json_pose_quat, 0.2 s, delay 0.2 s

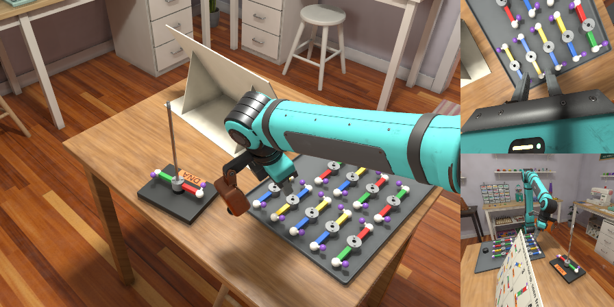R 592 35 871, -2 -38 -93, -100 3 0, 31. Camera 107 462 1524, 64 -39 -66, -52 -86 0
{"arm": {"position": [0.592, 0.035, 0.871], "rotation": [0.139, 0.682, -0.705, 0.132], "gripper": 0.031}}

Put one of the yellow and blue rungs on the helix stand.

{"arm": {"position": [0.596, 0.022, 0.817], "rotation": [0.119, 0.769, -0.610, 0.148]}}
